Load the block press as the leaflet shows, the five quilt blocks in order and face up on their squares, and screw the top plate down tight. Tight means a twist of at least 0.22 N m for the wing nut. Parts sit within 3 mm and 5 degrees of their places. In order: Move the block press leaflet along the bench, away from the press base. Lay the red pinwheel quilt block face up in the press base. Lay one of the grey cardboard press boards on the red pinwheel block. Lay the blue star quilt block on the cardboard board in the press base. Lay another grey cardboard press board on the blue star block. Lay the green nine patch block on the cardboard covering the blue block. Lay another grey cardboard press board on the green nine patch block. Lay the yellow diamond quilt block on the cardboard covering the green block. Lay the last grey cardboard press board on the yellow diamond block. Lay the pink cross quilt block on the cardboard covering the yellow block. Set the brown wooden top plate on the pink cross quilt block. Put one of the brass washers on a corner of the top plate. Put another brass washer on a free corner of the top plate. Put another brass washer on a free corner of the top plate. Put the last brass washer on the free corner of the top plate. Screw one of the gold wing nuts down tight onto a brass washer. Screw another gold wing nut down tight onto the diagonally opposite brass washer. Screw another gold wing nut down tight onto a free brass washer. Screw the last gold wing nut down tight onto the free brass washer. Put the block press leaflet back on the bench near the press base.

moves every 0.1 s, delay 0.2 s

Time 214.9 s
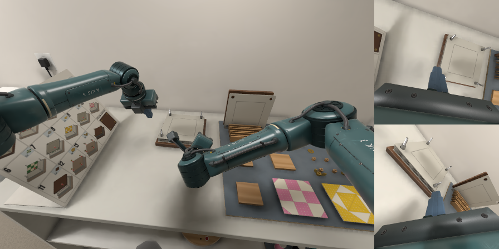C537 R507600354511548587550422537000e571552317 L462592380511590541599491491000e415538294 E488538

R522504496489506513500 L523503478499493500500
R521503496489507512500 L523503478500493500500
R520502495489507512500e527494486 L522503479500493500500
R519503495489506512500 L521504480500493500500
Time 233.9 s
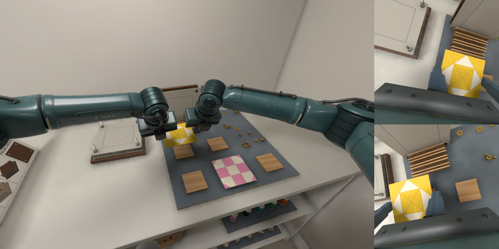C537 R505599368484591539597506525000e584551314 L473600358493591542596494529000e417536294 E488538

B499523506
B499518505
B499512504
B499506502
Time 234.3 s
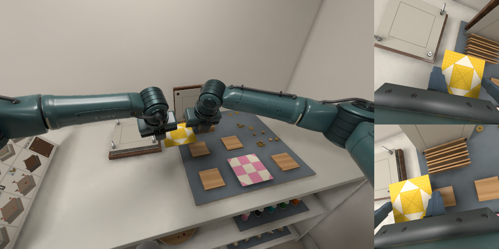C537 R505599368484591539597506525000e583551314 L473600358493591542596494529000e416536294 E488538

hold
hold
hold
hold
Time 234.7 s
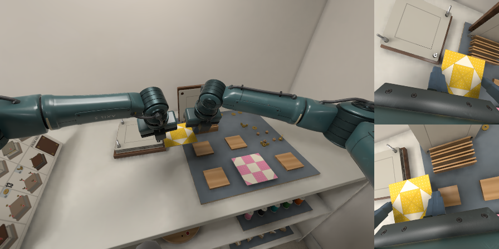C537 R505599368484591539597506525000e581551314 L473600358493590542596494529000e414536293 E488538

R492500497
R491500498 L506499501
R490499498 L505499501
R488499499 L503499502
R486499500 L502499503
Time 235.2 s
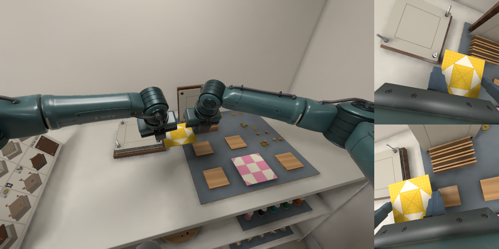C537 R505599368484591539597507525000e581551314 L473600358493590542596494529000e415536293 E488538

R485499500500499502500 L500499504501502498500
R484499501 L499499505
R483499501 L498499505500502498500
R482499501 L497499505
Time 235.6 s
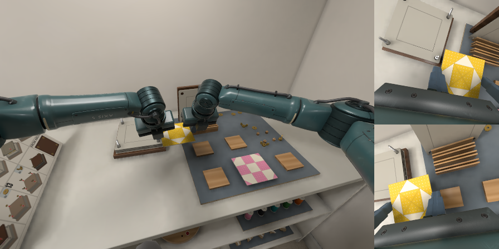C537 R502599369484591539597506524000e579551315 L470600359493590542596494529000e413536293 E488538

R482498501500499502500 L497499505
R483498501 L498499505501502497500
R483498501 L498499505
R483499502 L499498505501502498500
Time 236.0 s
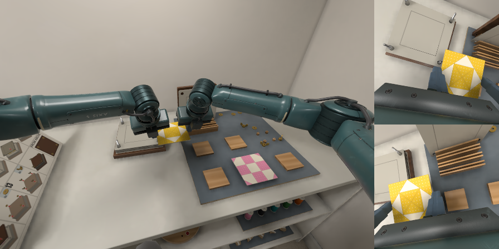C537 R498599371485591539597506524000e574551316 L466600361493591542596494528000e411537292 E488538

R483499502499499502500 L499498505
R483499501 L498498506500502498500
R482498501 L498499506
R482498501 L498499505501502498500
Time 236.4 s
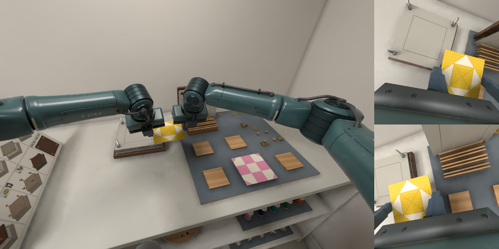C537 R494599373485591539597506523000e570551317 L462600363494591542596493527000e409537291 E488538

R482499501 L498499505
R483499500500499502500 L499499505501502498500
R483499501 L499499505
R482499501 L499498505
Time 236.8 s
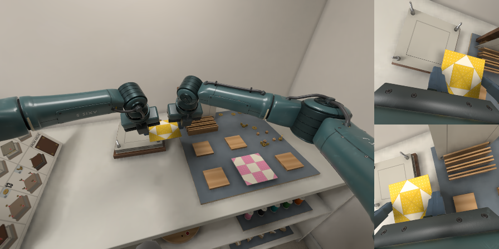C537 R490599375485591539597506523000e565551318 L458600365494591542596494527000e407537291 E488538

R482499501 L499498505
R482499500500499503500 L498499505501502498500
R482499500 L498499505
R482499501 L499499505
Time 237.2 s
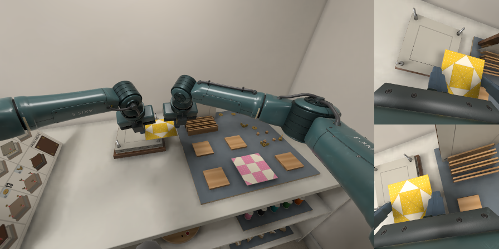C537 R487599376486591539597506522000e561551319 L454600367495591542596494526000e406538290 E488538

R483499501 L499499505500502498500
R482498501 L499499505
R482498501500499502500 L499499505
R482498501 L499500505501502498500
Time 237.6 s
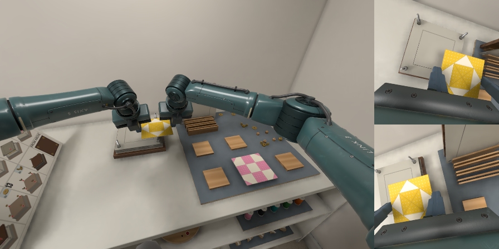C537 R483600378485591540597506521000e556551319 L450600369495591542596494526000e405538289 E488538

R482499501 L499500505
R482499501 L499499505
R482499501 L499498505500502498500
R483498500500499502500 L500499505
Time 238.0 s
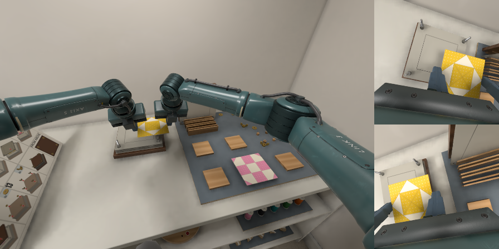C537 R479599380486591540598506521000e551551320 L446600371495590542597494525000e403539289 E488538

R482498500 L500499505
R482499501 L499499505501502498500
R482499501 L499499505
R482498501 L499499505
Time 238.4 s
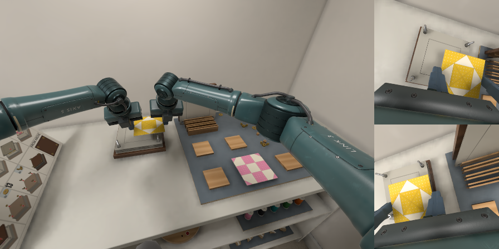C537 R475599382486591540598506520000e546551319 L443600373495591542597494525000e403539289 E488538

R481498500500499502500 L499498506500502498500
R481498500 L499498506500503498500
R482498501 L500499506
R482498501500499503500 L500500505
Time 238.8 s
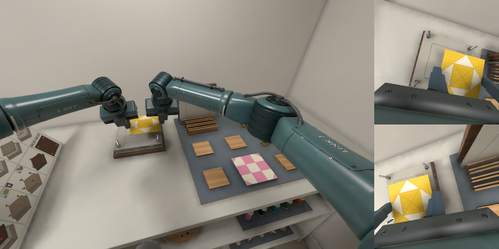C537 R471600384487591540598506520000e540550319 L438600375495591542597494524000e402540288 E488538

R482499500 L500500505501502498500
R482498500 L500499505
R482498501 L500499505
R482499501 L500500505
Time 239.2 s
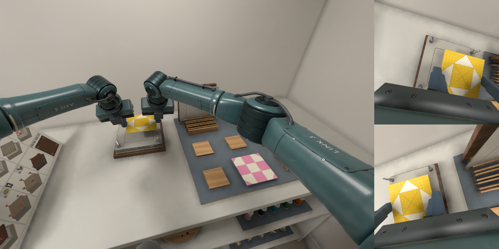C537 R467600385487591540598506519000e535550318 L435600377496591542597494523000e402540288 E488538

R483501500 L501502504
R485502498500499502500 L503503503
R487504497 L506505503
R489507497 L508507502
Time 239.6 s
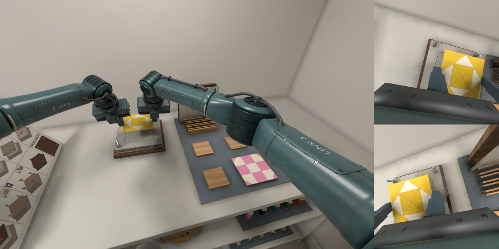C537 R464600387487591540598506519000e528550316 L431601379496591542597494523000e402541288 E488538

R490509496 L509509501
R491509496 L509509501
R491509496 L509509501
R491509496 L510510501
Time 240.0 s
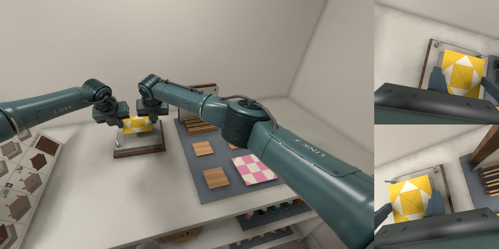C537 R463603388487591540598506518000e526551315 L430604379496591542597494523000e402543288 E488538

R490508496 L510509501
R490507496 L509507500
R491505496 L510504500
R491502495 L510503501
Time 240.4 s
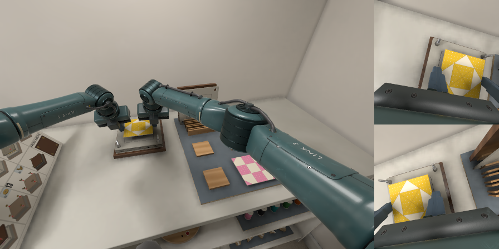C537 R463607388487591540598506518000e525553315 L430608379496591542597494523000e403545288 E488538

R491500496 L510501501
hold
hold
hold
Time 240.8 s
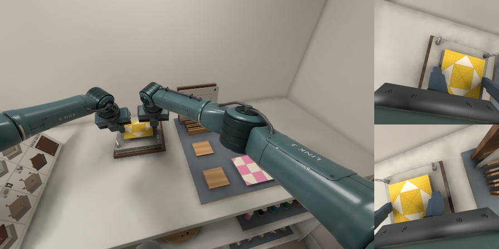C537 R463609388487591541598506518000e525554315 L430610379496591542597494523000e403546288 E488538

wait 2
R490500496 L509500501
R490501496
R490501495 L509501502500503498500
R490501496 L509501502
R490501496 L509501501
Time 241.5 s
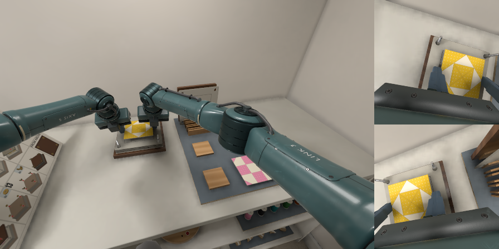C537 R462610388487591540598506518000e525554314 L430610379496591542597494523000e403546288 E488538

R489501496 L509501500
R489501496 L509502500
R490501496 L510502501
L510501501
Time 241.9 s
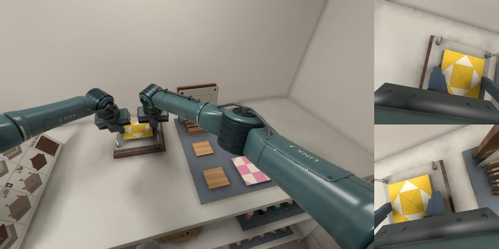C537 R462610388487591540598506518000e524554314 L429611380496591542597494522000e403546288 E488538

R491500496 L510501501
R490500496
R490500496
hold
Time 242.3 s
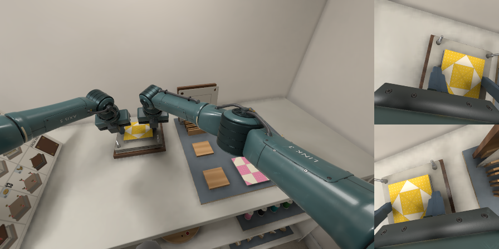C537 R462611388487591540598506518000e524555314 L429612380496591542597494522000e403547288 E488538

hold
hold
R494498496 L508499500
R496498497 L505499499
R498498498 L503498499
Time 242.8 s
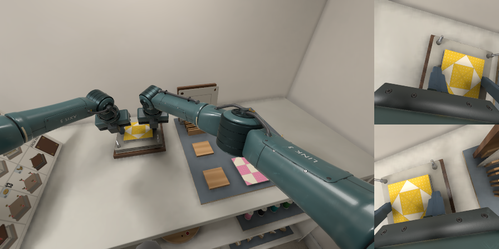C537 R462611388487591540598506518000e524555314 L429612380496591542597494522000e403547288 E488538

R500499499 L500499498
R502499500 L499499499
L498499499
R502500500
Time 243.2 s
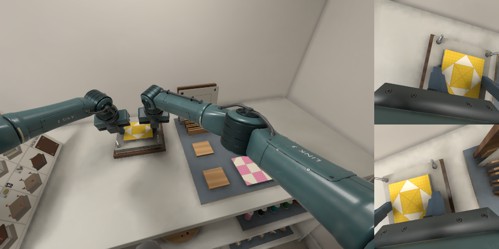C537 R462611387485590540598507519000e526555315 L429611379498591542598493520000e402547288 E488538

L499500500
R501500500500501500500
hold
hold
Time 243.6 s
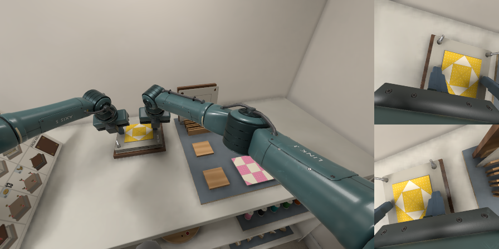C537 R463611387485590540598508519000e527555315 L429611379499591542598492520000e401547287 E488538

R500497500 L500498499
R501494499500500500516 L499495499
R504487498500501501500 L497489497501500500500
R506481497499503501500 L496484494502499500500
